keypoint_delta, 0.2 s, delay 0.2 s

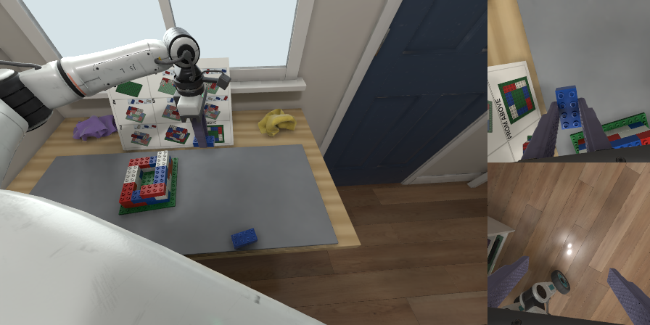R 539 409 -77, 0 100 0, 39 0 -92, 128. L -125 409 425, 1 100 1, 0 1 -100, 30. Base. Head 22 51. Camera 530, 0 78 63, 100 0 0

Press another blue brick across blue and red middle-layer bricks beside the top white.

R500500500500500500500500500 L395501485500499528495500467 B500500500 E500500
